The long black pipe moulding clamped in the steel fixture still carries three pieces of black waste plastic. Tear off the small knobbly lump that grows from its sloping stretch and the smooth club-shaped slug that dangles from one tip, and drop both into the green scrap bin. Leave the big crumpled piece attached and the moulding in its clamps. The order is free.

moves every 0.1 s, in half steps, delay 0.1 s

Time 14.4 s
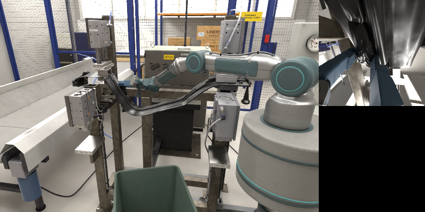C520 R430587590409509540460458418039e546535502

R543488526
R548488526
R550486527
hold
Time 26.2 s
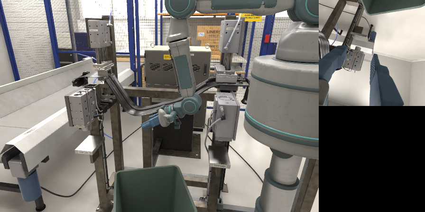C520 R480603469424558528466500406062e518469456

R571438524490506474500
R576438524491506476500
R578442525491508476497
R581446526491510476500
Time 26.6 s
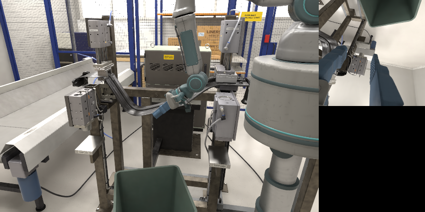C520 R495591474436572526461500408060e525448463

R581448526491510476500
R584452527490512478500
R586456528490512478500
R591462528490514478500
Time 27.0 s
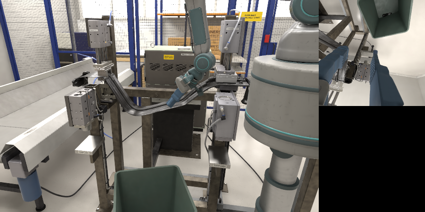C520 R514580480453585525453500412059e536431469

R592466527488518479500
R593470529488522479500
R596474530488522479500
R596478530487524482500
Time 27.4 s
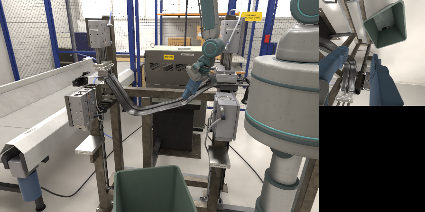C520 R533573486469592522441499419059e548419475

R597482532488526484500
R597484532490528485500
R594484531492528488500
R594486531494526492500
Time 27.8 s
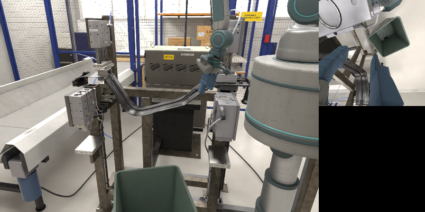C520 R551571491481596519428500430059e562413483

R595490532495528494500
R594494535493530494500
R592496536493530494500
R591498534494532496500
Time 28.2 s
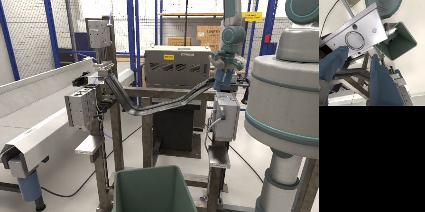C520 R573569499489598517414499449059e578411492

R591500528496534495500
R593504522496534495500
R591508519496534495500
R590514517496534495500
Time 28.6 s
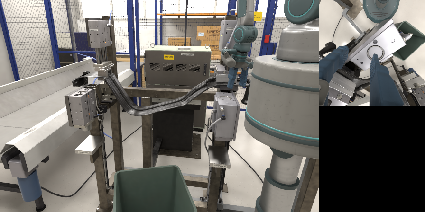C520 R590570503493599515405498468059e594411500

R586518514497532495500
R587526510500532496500
R584530504501532497500
R580530500504528498500
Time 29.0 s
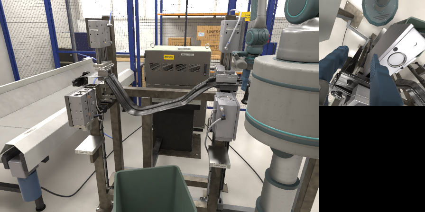C520 R608574506499599513400500491059e611417507

R571530495504524498500
R558526492504522498500
R547522496505518497500
R534514497504514498500
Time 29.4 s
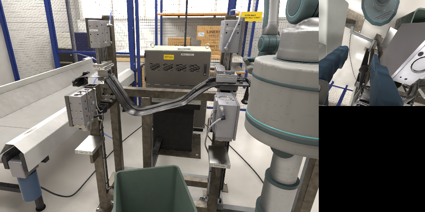C520 R622581505501599515400500509059e624424512

R522510496502508499500
R512504497502504499500
hold
hold
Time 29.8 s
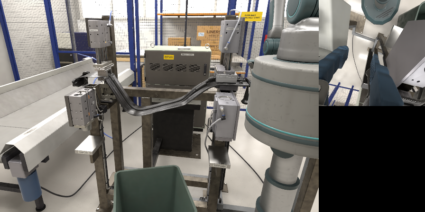C520 R627583505502599517401500514059e628426512

hold
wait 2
R498498496
hold
hold
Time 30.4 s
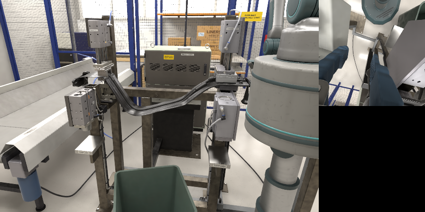C520 R626583505502599517401500514059e627426512

R500498496
hold
R501500497
R502508499502502499500
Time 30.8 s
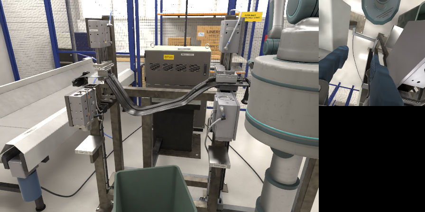C520 R626583505502599517401500514059e628427513

R505520497504502498500
R509538500506502499500
R513552500509502500500
R514558502513502498500
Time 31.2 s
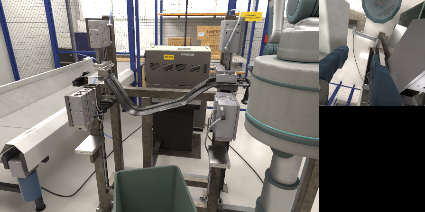C520 R629593505503598522401500516059e631437518

R513558505514500498500
R509552509514500498500
R508546512514500498500
R505540515516500497500
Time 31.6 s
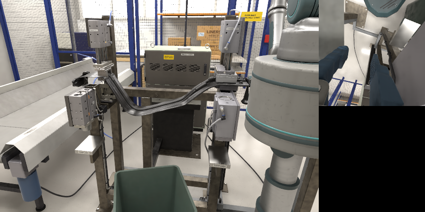C520 R631603508505595530401500516059e635453523

R503536521519498498503
R499530527521496499500
R499524529523496498504
R494518534523494498500
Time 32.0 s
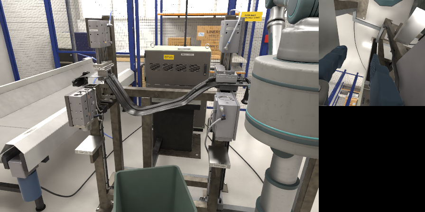C520 R631610514506589545401500513063e636467525

R491516537525492497500
R493514541528490498500
R492512539528490498500
R494506529521492499500
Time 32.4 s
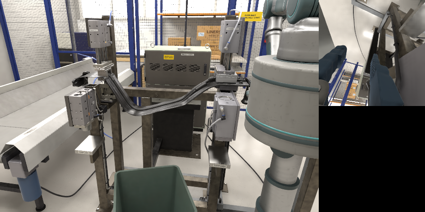C520 R630613522504580559400500507063e636478526

R493502519517494499500
hold
R498498501
hold
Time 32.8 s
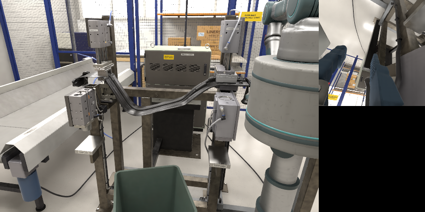C520 R629614525503576565400500504063e637482526

R499498498
R498498496500498500503
R491500500503496501500
R484500503506492499500
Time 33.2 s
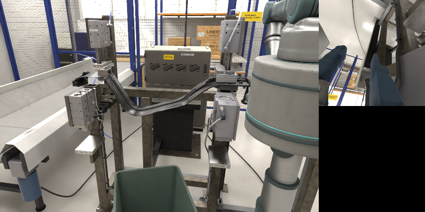C520 R628614525502575566400500503066e637482526

R475502508509488500500
R468502511512484501500
R468500513513484500500
R472498516516486501500
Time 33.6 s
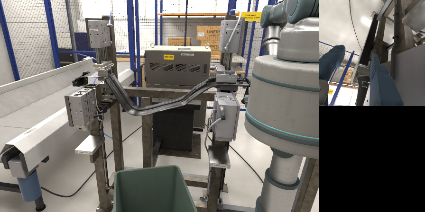C520 R622615529494569572400500491066e634487526

R475494518517488503500
R479490521517488503500
R485486525517490503500
R490484525517490503500
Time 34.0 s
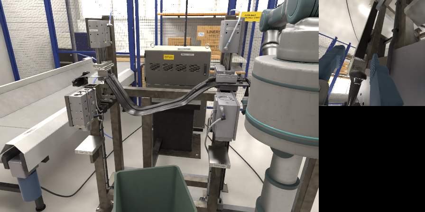C520 R618614533488561578401500484066e635491526

R494484520517492503500
R496486515514494502500
R497490508508498503500
hold
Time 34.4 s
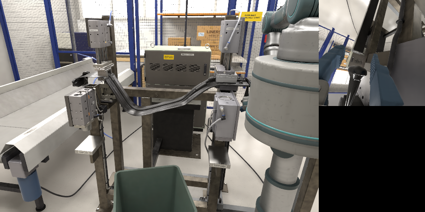C520 R617611537483553583402500480066e637493525

hold
hold
R499496498503500501503
R496492502504500500500
R496484506507500501500
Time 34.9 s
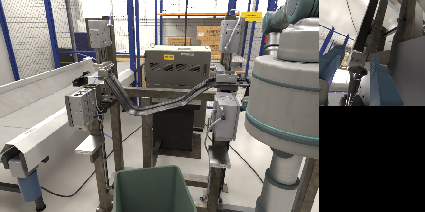C520 R617611537483552583402500481069e637493525

R494478510512500501500
R494478510512500503500
R494478510512502503500
R495476509512502503500
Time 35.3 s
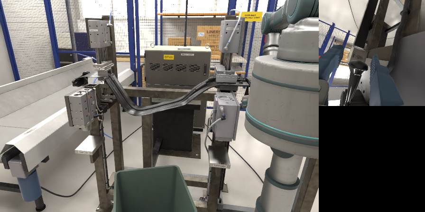C520 R616607540483545588402500481069e636493525

R497476508512500503500
R499476507512500503500
R499474507514502502500
R499474507514502502500
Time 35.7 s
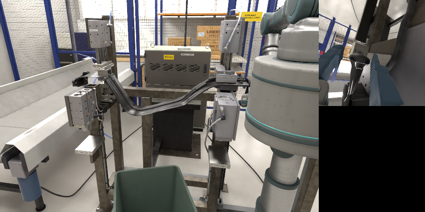C520 R616603542483538591402500482069e635494525

R500474509512502503495
R504474509512504503500
R507474510512504501486
R511478508512504501500
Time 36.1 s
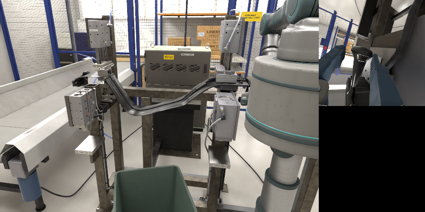C520 R616597545485529595401500484055e635494525

R515482508510506502494
R515488504507506501500
R512494503504504500500
hold
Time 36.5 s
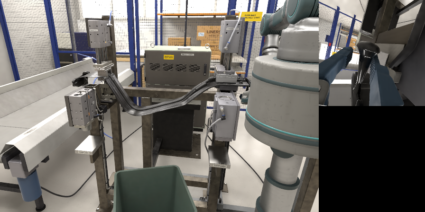C520 R619595546487524596401500487049e636495525

hold
R504496500500502500460
R504496500500502500460
R504496500501500497465
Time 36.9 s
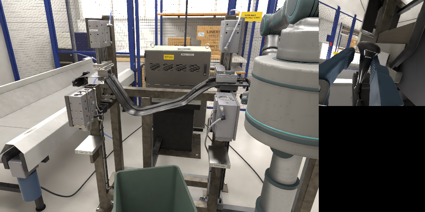C520 R619595546488524596401499488031e635495525

R504496500501500497500
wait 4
R506500499
R507502501
R509506500
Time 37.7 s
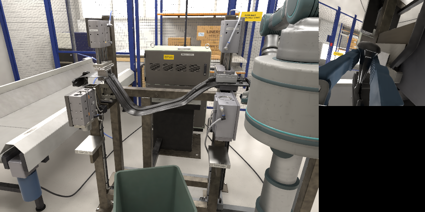C520 R619595546488524596401499488030e635495525

R509508500
R509512500
R509516500
R511518499
